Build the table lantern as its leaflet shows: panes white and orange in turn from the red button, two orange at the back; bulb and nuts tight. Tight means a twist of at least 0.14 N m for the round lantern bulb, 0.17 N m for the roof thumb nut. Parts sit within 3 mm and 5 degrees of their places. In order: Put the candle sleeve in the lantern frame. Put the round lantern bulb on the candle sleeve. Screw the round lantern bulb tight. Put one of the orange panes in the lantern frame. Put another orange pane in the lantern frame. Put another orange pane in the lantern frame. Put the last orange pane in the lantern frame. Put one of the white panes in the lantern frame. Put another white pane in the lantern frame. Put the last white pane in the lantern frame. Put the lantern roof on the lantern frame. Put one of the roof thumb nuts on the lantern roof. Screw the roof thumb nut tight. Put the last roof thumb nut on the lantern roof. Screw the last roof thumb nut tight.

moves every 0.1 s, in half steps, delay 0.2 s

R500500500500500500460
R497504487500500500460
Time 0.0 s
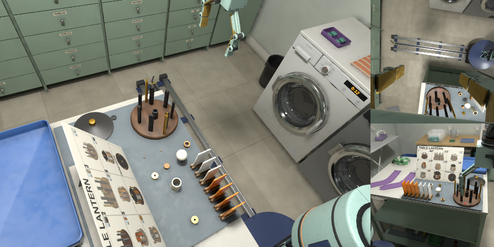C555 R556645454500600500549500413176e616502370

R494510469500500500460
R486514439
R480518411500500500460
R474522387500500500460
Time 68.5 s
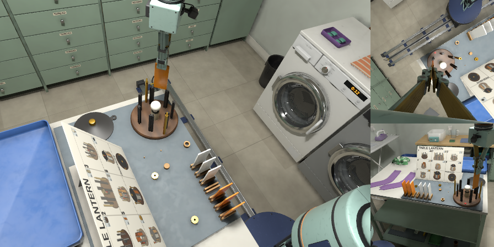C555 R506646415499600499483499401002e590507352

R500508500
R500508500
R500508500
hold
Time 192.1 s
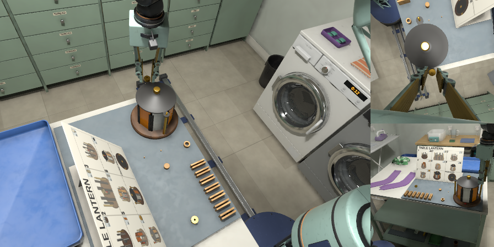C555 R493667419499600500401499488031e576524358

hold
R499500502500506500500
R499500502500526500500
R499500502500542500500
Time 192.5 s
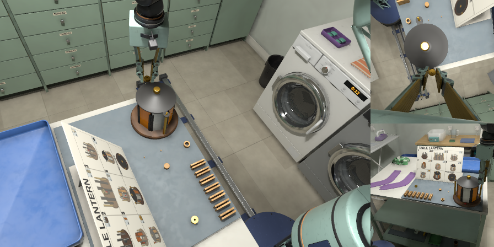C555 R493667419499600500401499489024e576524358

R500500500500548500493
R500500500500550500504
R502500501500550500500
R502500501500550500500
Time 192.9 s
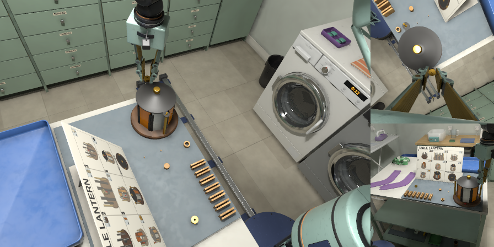C555 R493667419500600500402500520024e576524358

R502500501500550500500
R502500501500548500500
R502500501500548500500
R502500501500548500500
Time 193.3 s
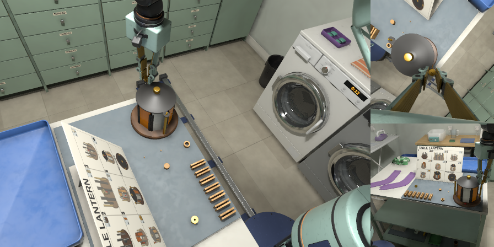C555 R493667419500600500417500556024e576524358

R502500501500550500500
R503498500500550500500
R503498500500548500500
R503498500500548500500
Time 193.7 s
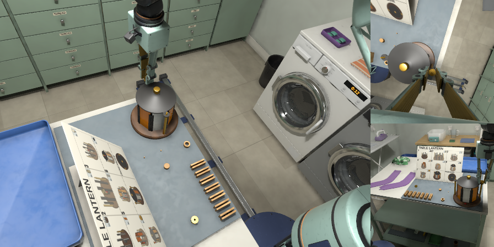C555 R493667419500600500444500583024e576524358

R502498501500550500500
R502498501498550499500
R502498501498548499500
R503498500500548500500
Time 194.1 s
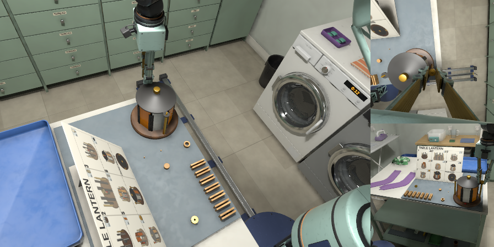C555 R493667419500600500479500598024e576524358

R501498498500548500500
R501500498500548500500
R498500499500548500500
R500500500500542500500
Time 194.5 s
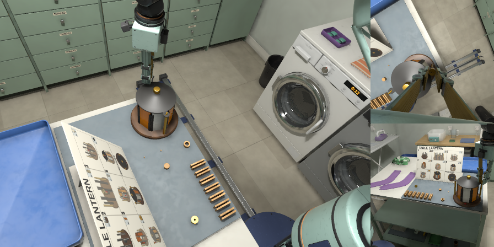C555 R493667419500600500516500599023e576524359

R500500500500524500500
hold
hold
R500498500500466500515
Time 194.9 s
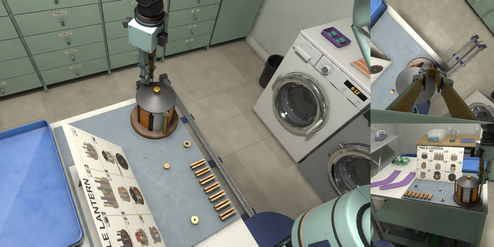C555 R493667419500600500540500592022e576524359

R500498500500432500508
R500498500501422498500
R500498500501422498500
R500500500500422500500
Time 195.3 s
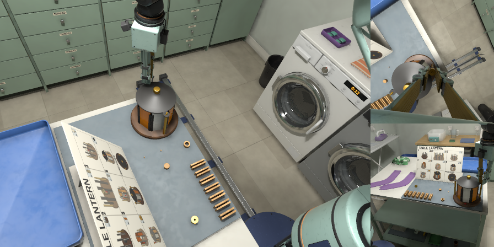C555 R493667419500600500508500600027e576524359

R502500501500422500500
R500500500500422500500
R500500500500422500500
R500500500500422500500
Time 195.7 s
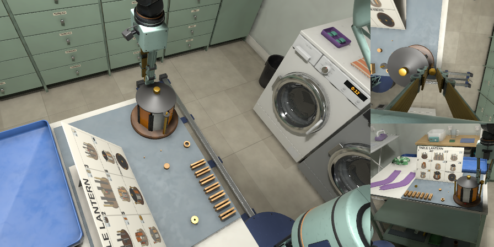C555 R493667419500600501450499586031e576524358

R500500500500422500500
R500500500500422500500
R500500500500422500500
R500498500500422500500
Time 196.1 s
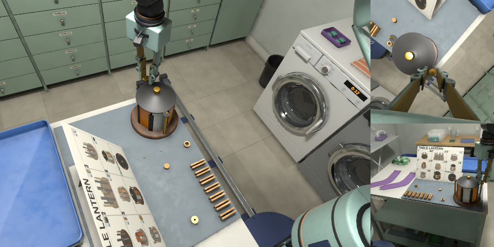C555 R493667419500600500409499542031e576524358

R500500500500432500500
R500500500500464500500
R500500500500490500500
hold
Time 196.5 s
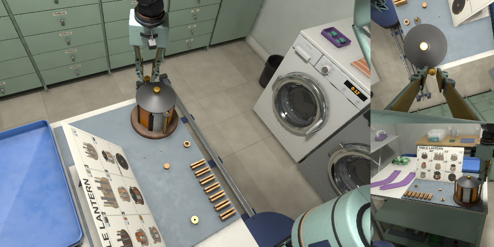C555 R493667419499600500401499490031e576524358

hold
R500500500500502500488
hold
R499502502
hold
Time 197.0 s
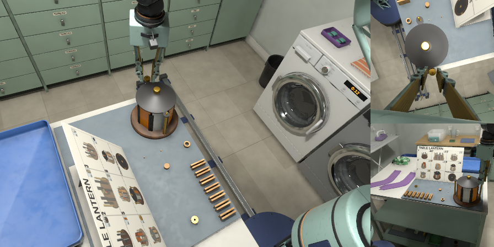C555 R493667419499600500401499489031e576524358

hold
hold
R500502500500506500493
R500502500500524500504
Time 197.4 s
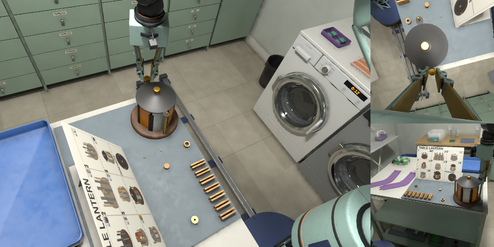C555 R493667419499600500401499489024e576524358

R500502500500542500500
R500502500500550500500
R500502500500550500500
R499502502500548500500
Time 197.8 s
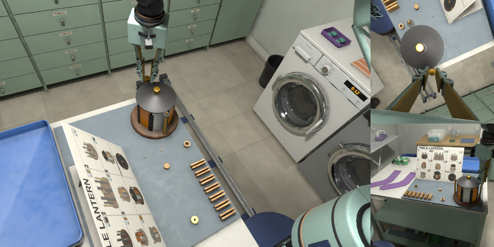C555 R493667419499600500401499512024e576524358

R499502502500548500500
R499502502500550500500
R499502502500550500500
R499502502500548500500
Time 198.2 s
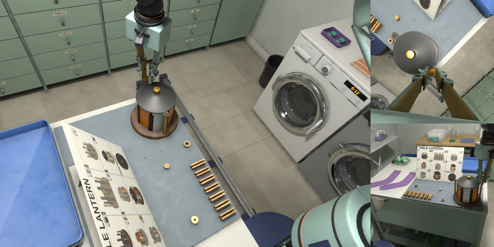C555 R493667419500600500412500548024e576524358

R499502502500548500500
R499502502500548500500
R500502500500550500500
R500500500500550500500
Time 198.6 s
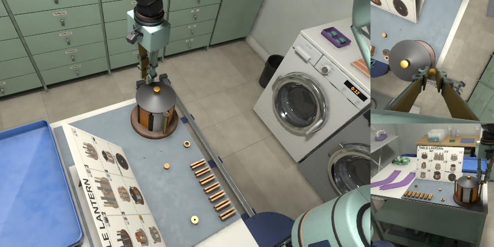C555 R493667419500600500436500577024e576524359

R500500500500548500500
R500500500500548500500
R500500500500550500500
R499500502500550500500
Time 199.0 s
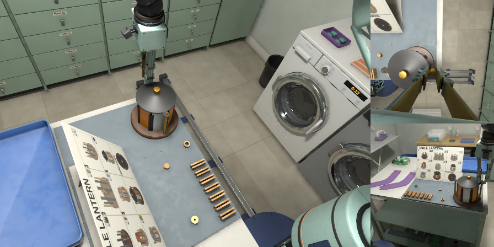C555 R493667419500600500469500595024e576524359

R499500502500548500500
R499500502500548500500
R499500502502548501500
R499500502502548501500
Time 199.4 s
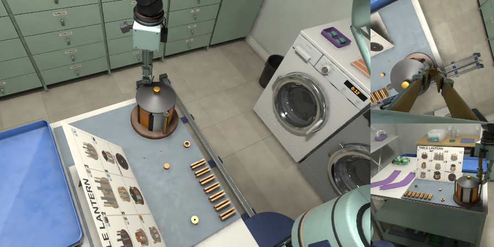C555 R493667419500600500507500600024e576524359

R499500502500542500500
R499500502500524500500
hold
hold
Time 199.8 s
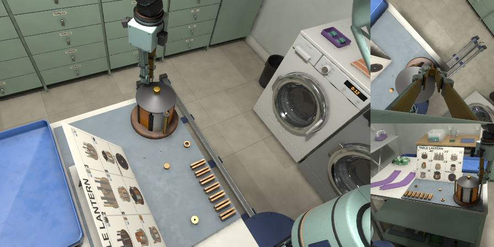C555 R493667419501600500539500592024e576524359

R500500500500464500515
R500498500500428500507
R500498500500418500500
R500500500500420500500
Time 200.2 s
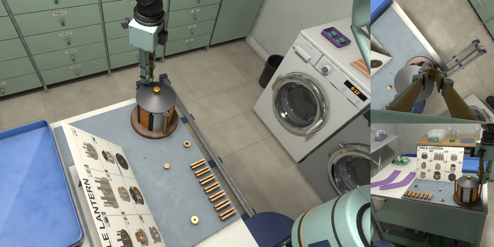C555 R493667419500600500523500597027e576524359

R498502499500422500500
R500502500500422500500
R500502500500422500500
R500502500500424500500
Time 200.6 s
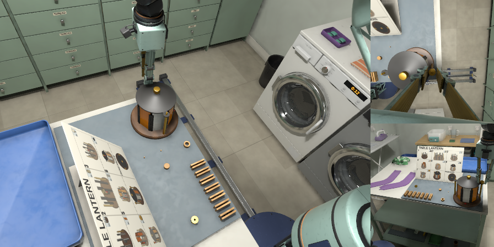C555 R493667419500600500462500593031e576524359

R500500500500424500500
R500500500500422500500
R500500500500422500500
R500500500500424500500
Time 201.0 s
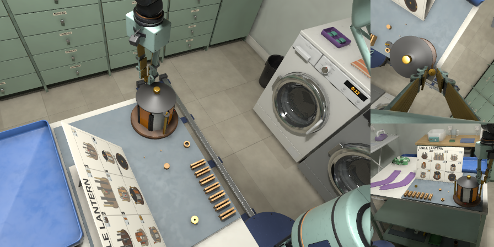C555 R493667419500600500416500555031e576524359

R500500500500424500500
R500500500500422500500
R500500500500422500500
R500500500500422500500
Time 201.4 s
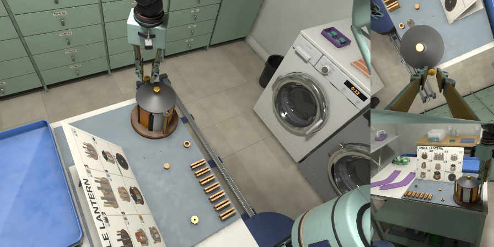C555 R493667419500600500400500498031e576524359

R500500500500424500500
R500500500500424500500
R500500500500422500500
R500500500500422500500
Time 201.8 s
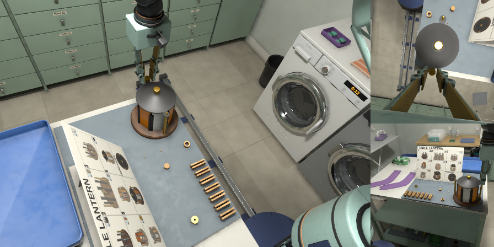C555 R493667419500600500419500442031e576524359

R500500500500424500500
R500498500500424500500
R500498500500422500500
R500500500500424500500
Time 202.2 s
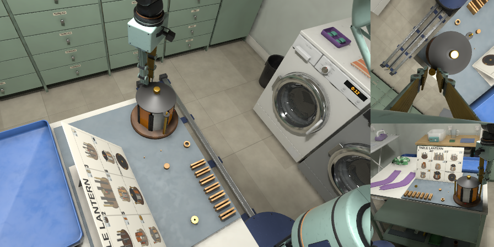C555 R493667419500600500466500406031e576524359

R500500500500450500500
R500500500500482500500
hold
hold
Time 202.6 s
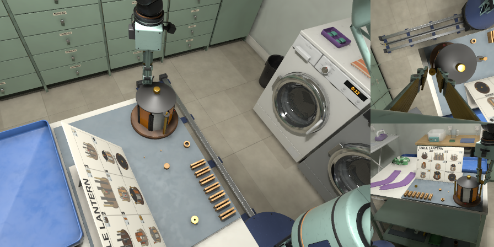C555 R493667419500600499511499401031e576524359

R500500500500520500488
R500500500500540500500
R502500501500548500500
R502500501500548500500
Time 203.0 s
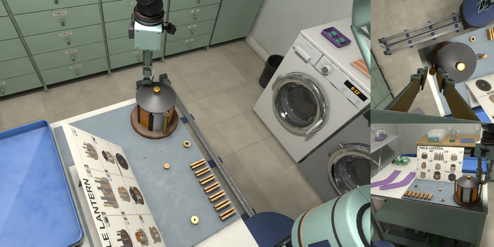C555 R493667419500600500501500400030e576524359

R500500500500548500500
R501498498500548500500
R500498500500548500493
R500498500500546500504
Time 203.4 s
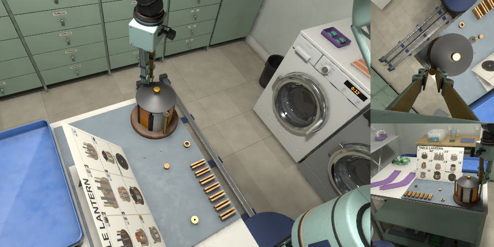C555 R493667420500600500464500407024e576524359

R500500500500546500500
R500500500500546500500
R500500500500546500500
R500500500500548500500
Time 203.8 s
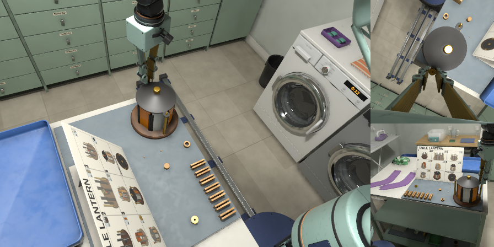C555 R493667420499600500433500426024e576524359

R500500500500548500500
R498500499500546500500
R498500499500546500500
R498500499500546500500
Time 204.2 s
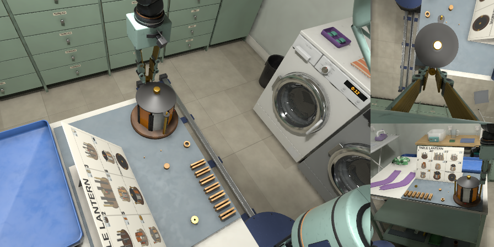C555 R493667420499600500411500454024e576524359

R498500499500534500500
R498500499500522500500
R500500500499516502500
R499500502499516502500
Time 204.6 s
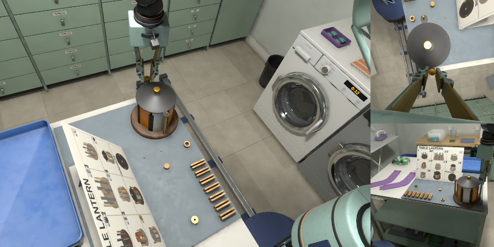C555 R493667419500600501402500482024e576524358

R499500502500516500500
R498500499500518500500
R498500499500530500500
R498500499500542500500
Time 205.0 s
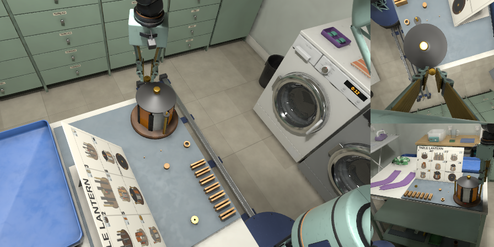C555 R493667420500600500400500494024e576524359

R497500500500546500500
R500500500499546502500
R500500500499546502500
R500500500500500500500
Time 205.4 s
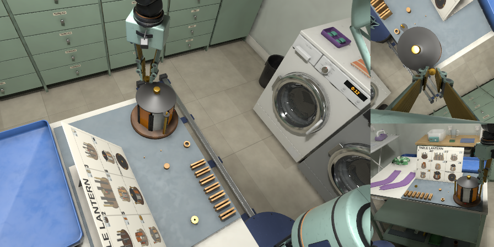C555 R493667420500600500403500525023e576525359

hold
hold
hold
hold
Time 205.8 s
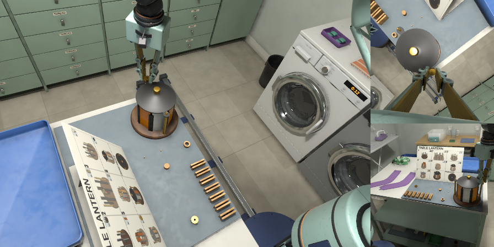C555 R493667419500600500404500530022e576524359

R500500500500504500500
R499500502500526500500
R499500502500548500500
R500500500500538500500
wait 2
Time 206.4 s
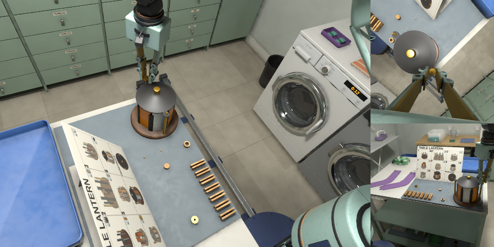C555 R493667420500600500411500546024e576525359

R497500500500502500515
R497500500500502500509
hold
hold
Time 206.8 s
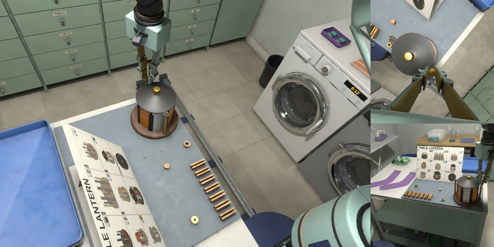C555 R493667420500600500414500552024e576525359

R501496498
R503478500
R505454497500498500500
R512428476500496500500
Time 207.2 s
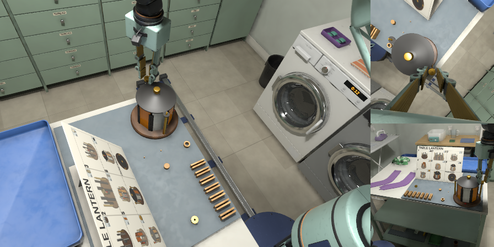C555 R493666419500600500415500552033e576525359

R522418448500492500509
R535440417500486500500
R541476397498482499500
R543510388500482497500
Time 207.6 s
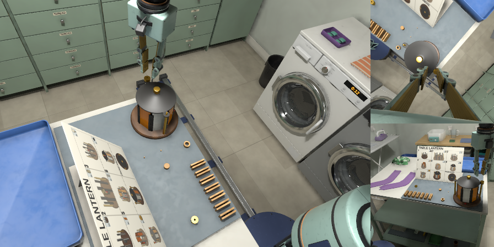C555 R496651412499600501412499548037e581515353

R546528388498482496500
R546536385497480497500
R544540381497480497500
R544540378497480497500
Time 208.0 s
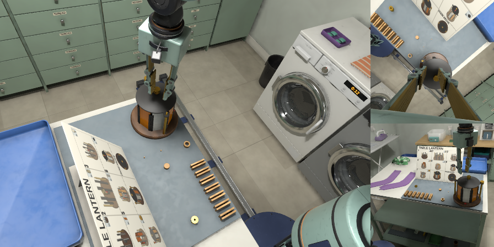C555 R506654387499600502406498535042e588501338

R543540382497480497500
R547536386495482496500
R550532386495482496500
R552532384497480497500
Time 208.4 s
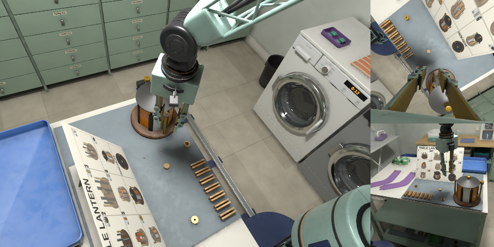C555 R516663361499600502402498520042e591494326

R550530383496480499500
R552532384496480499500
R553534388495482496500
R550540386495482496500
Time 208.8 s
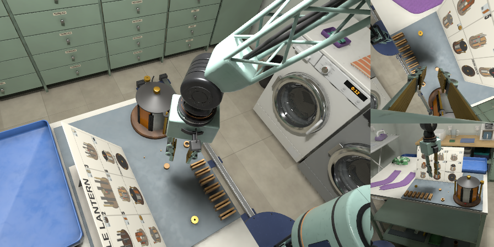C555 R527670335498600502400498506042e593489313

R545548386497482497500
R540560395496482499500
R533568410494484498500
R521570440494490498500
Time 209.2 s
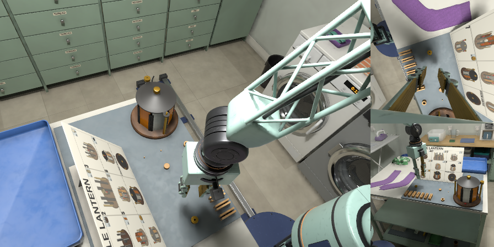C555 R538679310499600503400499492042e591488300

R510566466496496499500
R506546487496498499500
R501526496
R500510500
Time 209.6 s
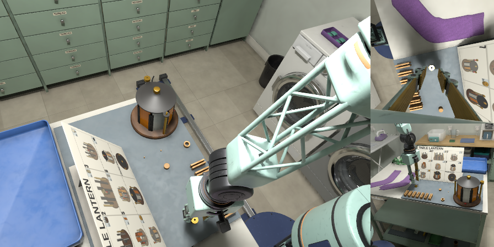C555 R542694299500600502401500485042e580496293

hold
hold
hold
hold
